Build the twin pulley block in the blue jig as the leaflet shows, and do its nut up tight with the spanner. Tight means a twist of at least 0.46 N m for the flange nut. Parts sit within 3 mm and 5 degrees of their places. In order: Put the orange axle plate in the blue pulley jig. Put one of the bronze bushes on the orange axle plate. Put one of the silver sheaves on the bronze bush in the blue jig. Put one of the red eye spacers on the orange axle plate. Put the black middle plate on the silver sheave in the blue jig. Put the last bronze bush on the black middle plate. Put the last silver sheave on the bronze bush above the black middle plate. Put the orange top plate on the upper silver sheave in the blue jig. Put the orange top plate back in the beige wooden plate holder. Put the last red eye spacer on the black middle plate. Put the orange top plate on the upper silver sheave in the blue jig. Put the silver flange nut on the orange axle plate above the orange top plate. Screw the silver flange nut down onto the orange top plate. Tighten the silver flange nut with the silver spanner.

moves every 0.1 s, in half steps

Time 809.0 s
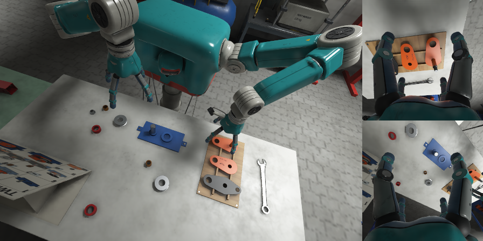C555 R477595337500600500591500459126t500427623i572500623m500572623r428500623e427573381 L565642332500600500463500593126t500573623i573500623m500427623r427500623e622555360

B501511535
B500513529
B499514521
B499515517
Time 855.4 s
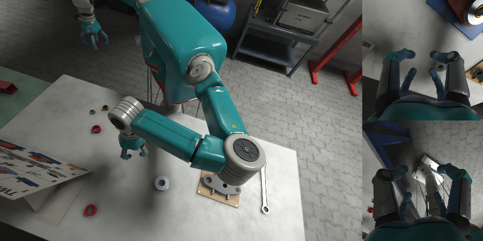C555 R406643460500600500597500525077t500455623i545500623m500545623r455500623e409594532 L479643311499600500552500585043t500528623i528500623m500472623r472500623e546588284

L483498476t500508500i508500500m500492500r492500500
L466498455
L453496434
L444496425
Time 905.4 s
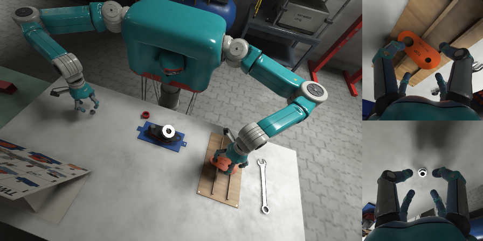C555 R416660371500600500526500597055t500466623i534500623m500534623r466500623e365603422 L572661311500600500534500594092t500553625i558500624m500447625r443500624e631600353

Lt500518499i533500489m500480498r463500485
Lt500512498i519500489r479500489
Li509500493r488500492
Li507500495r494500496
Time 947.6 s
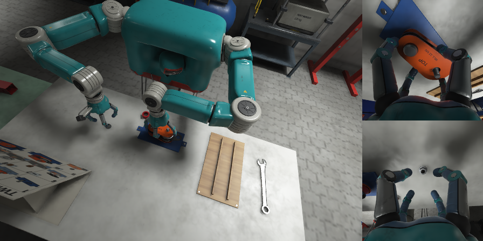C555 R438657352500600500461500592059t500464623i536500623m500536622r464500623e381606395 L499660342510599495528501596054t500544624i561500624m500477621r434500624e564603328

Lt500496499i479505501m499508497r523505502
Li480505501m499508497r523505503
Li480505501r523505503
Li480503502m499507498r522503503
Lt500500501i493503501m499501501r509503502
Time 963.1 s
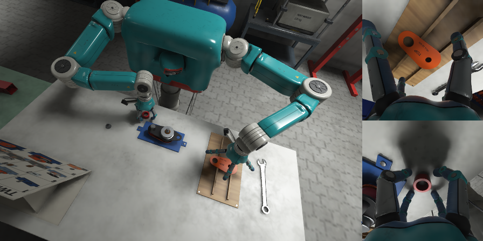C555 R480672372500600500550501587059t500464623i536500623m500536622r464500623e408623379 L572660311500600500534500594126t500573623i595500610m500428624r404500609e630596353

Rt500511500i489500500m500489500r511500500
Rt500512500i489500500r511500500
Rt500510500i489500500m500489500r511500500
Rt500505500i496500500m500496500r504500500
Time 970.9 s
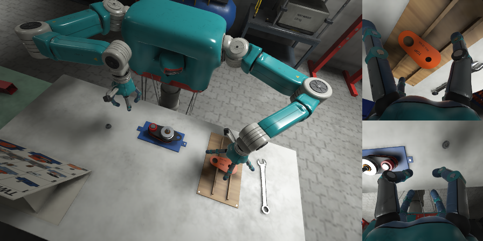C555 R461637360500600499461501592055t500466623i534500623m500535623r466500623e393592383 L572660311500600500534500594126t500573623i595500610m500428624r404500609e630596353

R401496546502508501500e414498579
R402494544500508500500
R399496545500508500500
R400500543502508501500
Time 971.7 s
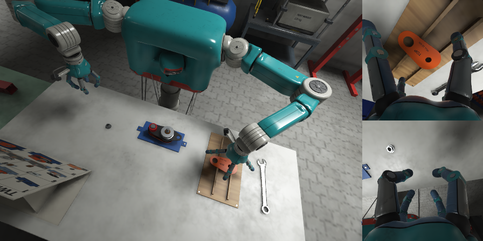C555 R417638379500600499473501596055t500466623i534500623m500535623r466500623e364589428 L572660311500600500534500594126t500573623i595500610m500428624r404500609e630596353

R474532514502502501500
R493522503
hold
hold
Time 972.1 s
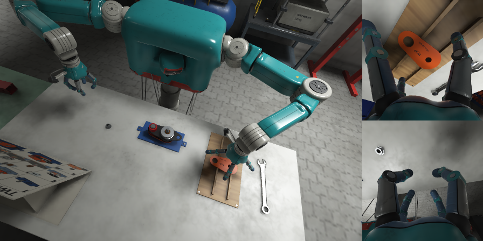C555 R413643380500600500474500596055t500466623i534500623m500535623r466500623e363590431 L572660311500600500534500594126t500573623i595500610m500428624r404500609e630596353

L502498501t500499500
R499496502 L501508503t500491500m500509500
L501520503t500488500m500512500
L501528503500502500500t500489499m500510499
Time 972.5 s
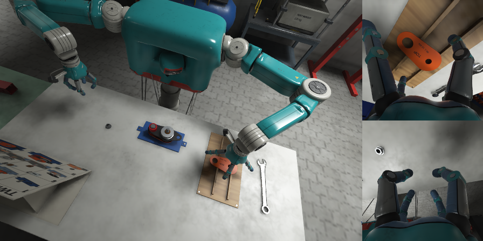C555 R413643380500600500474500596055t500466623i534500623m500535623r466500623e363590431 L572662311500600500534500594122t500567624i595500610m500432624r404500609e630597353

L500530500t500492500m500509499
L500526500t500494500m500509499
L499518502t500495500m500511500
L501508503t500495500m500504500
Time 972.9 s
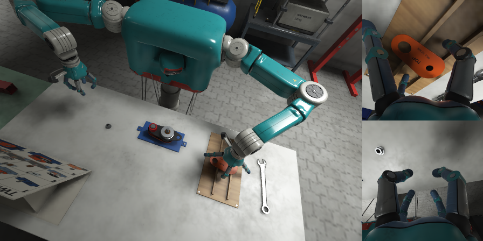C555 R413643380500600500474500596055t500466623i534500623m500535623r466500623e363590431 L572669311500600501535500594096t500556624i595500610m500446623r404500609e630600352

Lt500494500m500505500
Lt500497500m500501500
Lt500499500i500500499m500509500r501500501
Li501500499m500503500r500500499
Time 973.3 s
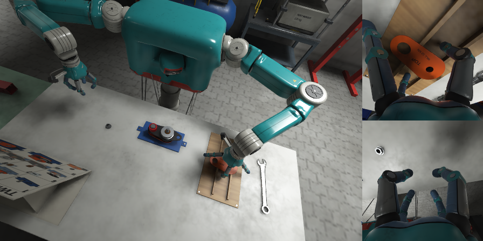C555 R413643380500600500474500596055t500466623i534500623m500535623r466500623e363590431 L572670311500600500535500594087t500551624i595500610m500451623r404500609e630600352

Lt500497500
Lt500496500
Lt500494500i502500498m500509499r499500499
Lt500498500i502500498m500504500r497500498
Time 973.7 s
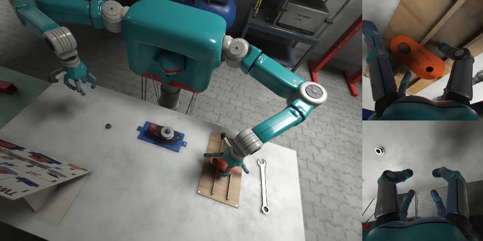C555 R413643380500600500474500596055t500466623i534500623m500535623r466500623e363590431 L572669311500600500535500594080t500548624i594500611m500454623r407500611e630600352

L500498500t500491500m500511500
Lt500489499m500510500
Lt500489500m500505500
Lt500495500m500505500
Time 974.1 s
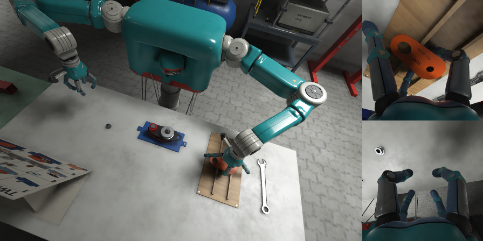C555 R413643380500600500474500596055t500466623i534500623m500535623r466500623e363590431 L572670311500600500535500594060t500537623i593500611m500464623r404500609e629601352

hold
Lt500494498i501500499m500512497r502500502
Lt500488496i499500501m500520494r505500504
Lt500486496i496500503m500522493
Lt500485496i495500504r505500504
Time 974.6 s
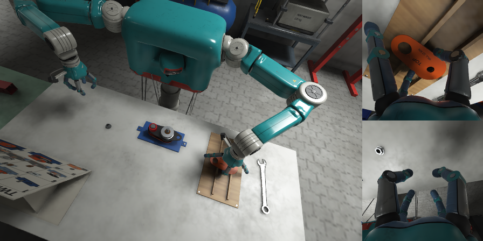C555 R413643380500600500474500596055t500466623i534500623m500535623r466500623e363590431 L572670311500600500535500594056t500536623i591500613m500467623r408500612e629601352

Li495500504m500521493r505500504
Lt500485496i495500504r505500504
Lr506500504
L501494503r506500504
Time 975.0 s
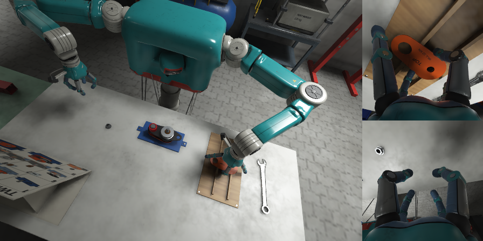C555 R413643380500600500474500596055t500466623i534500623m500535623r466500623e363590431 L572670311500600500535500594056t500536623i586500617m500467623r414500617e629601352

L501482503
L500466500r505500503
L496444502
L490424508500498500500
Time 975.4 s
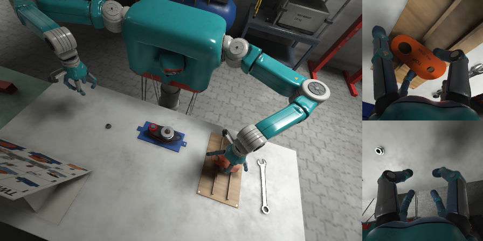C555 R413643380500600500474500596055t500466623i534500623m500535623r466500623e363590431 L571661312500600500535500594056t500536623i585500617m500467623r419500620e630598352

L473414515
L454412524
L436428534500498500500
L422450539
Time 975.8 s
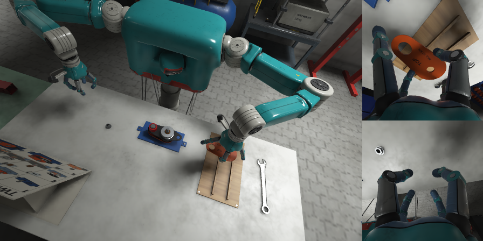C555 R413643380500600500474500596055t500466623i534500623m500535623r466500623e363590431 L559645317499600500533500594055t500536623i585500617m500467623r420500620e626593349

L415472543500498500500
L408486546
L405496546500498500500e426512452
L403500545e418510453
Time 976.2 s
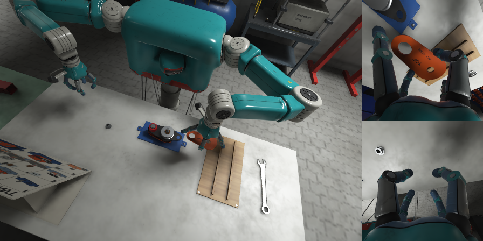C555 R413643380500600500474500596055t500466623i534500623m500535623r466500623e363590431 L539643327500600500532500595055t500536623i585500617m500467623r420500620e613595339

L404498548e415506458
L406496549502498501500
L404494548
L405498546500498500500
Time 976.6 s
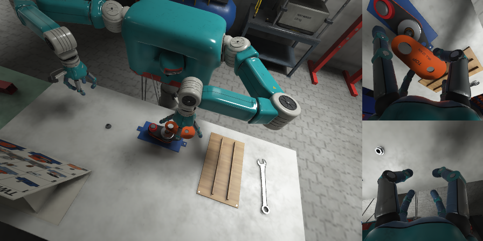C555 R413643380500600500474500596055t500466623i534500623m500535623r466500623e363590431 L520643336500600500531500595055t500536623i585500617m500467623r420500620e592596330

L409502544
L418512541
L446528529
L475538515
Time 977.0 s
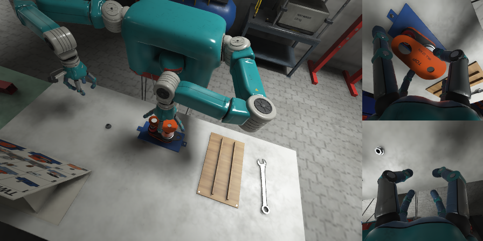C555 R413643380500600500474500596055t500466623i534500623m500535623r466500623e363590431 L502648344500600500530500595055t500536623i585500617m500467623r420500620e573599328

L494526505
L499508502
hold
hold
hold
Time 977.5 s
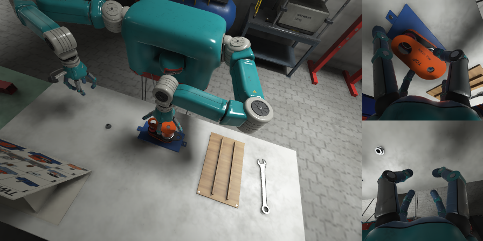C555 R413643380500600500474500596055t500466623i534500623m500535623r466500623e363590431 L502651344500600500530500595055t500536623i585500617m500467623r420500620e572602328

L500500500499498502500
L497506501499498504500
L499510502
L500514500
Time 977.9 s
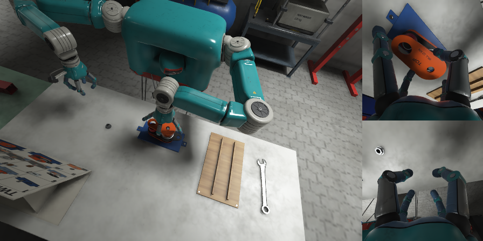C555 R413643380500600500474500596055t500466623i534500623m500535623r466500623e363590431 L502653344498600500530501596055t500536623i585500617m500467623r420500620e573603328

L499514502
L501512503
L502506501
hold
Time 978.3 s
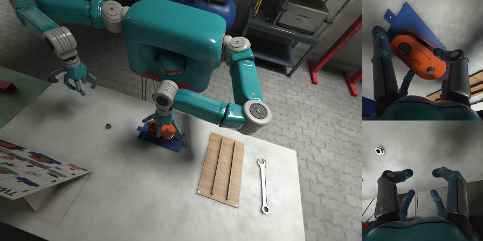C555 R413643380500600500474500596055t500466623i534500623m500535623r466500623e363590431 L502656344498600500530501596055t500536623i585500617m500467623r420500620e573605328

hold
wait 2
L502500501
L502504501498500499500
L502504501
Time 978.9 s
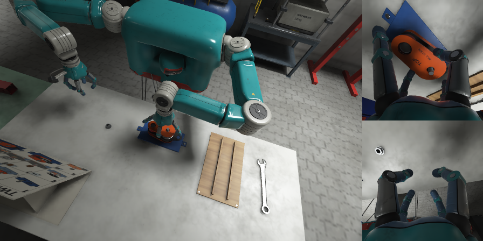C555 R413643380500600500474500596055t500466623i534500623m500535623r466500623e363590431 L502657343498600499530501596055t500536623i585500617m500467623r420500620e573605328

L501502503
L502502501
L502502501
L500502500
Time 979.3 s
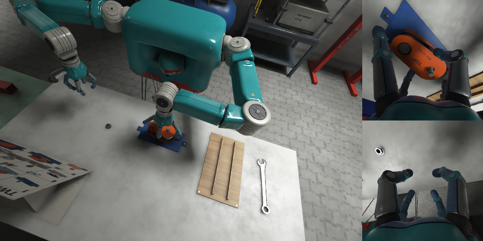C555 R413643380500600500474500596055t500466623i534500623m500535623r466500623e363590431 L502658343498600499530501596055t500536623i585500617m500467623r420500620e573606328

L499502502
hold
hold
hold
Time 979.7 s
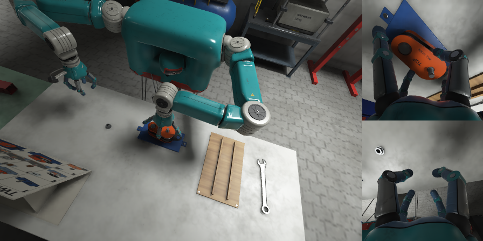C555 R413643380500600500474500596055t500466623i534500623m500535623r466500623e363590431 L502659343498600499530501596055t500536623i585500617m500467623r420500620e573606328

R523492477t500505500i495500500m500495500r505500500 Lt500492498m500511497
R548486451 Lt500501500m500501500
R562488434t500505500m500495500 L503496499t500502500m500499500
R567496427t500504500i496500500m500495500r504500500 Lt500502500m500497500
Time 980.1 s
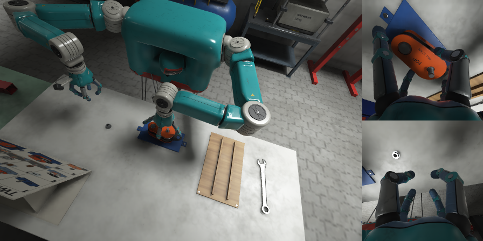C555 R424641369500600500474500596046t500471623i530500623m500530623r470500623e367594417 L502659343498600499530501596059t500538623i585500617m500465623r420500620e573606328

R569508424t500502499m500497499 L501494503t500503500m500496500
R568524425t500506498i491500497m500490497r509500497 L499490502t500507500i503500498m500490500r496500497
R555548441t500502500i498500500m500497500r502500500 L500472500t500509500i506500496m500488500r491500494
R539568461t500506498i492500497m500491497r508500497 L502454501500496500500i508500494r488500491
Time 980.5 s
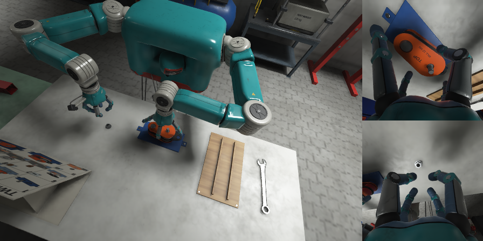C555 R437650354499600501474499596035t500475622i524500622m500524622r475500622e379601397 L502655343498600499529501596076t500545623i588500615m500456623r415500617e573605328

R520566485t500499501i499500501m500500501r501500501 L503438502500476500500i507500494r489500492
R506552499t500498501i502500501m500503501r498500501 L508430503500452500500i506500495m500498500r492500494
R501528503 L517436500501432498500i503500497
R501508503m500504501 L527446496503420499500i505500495r497500498
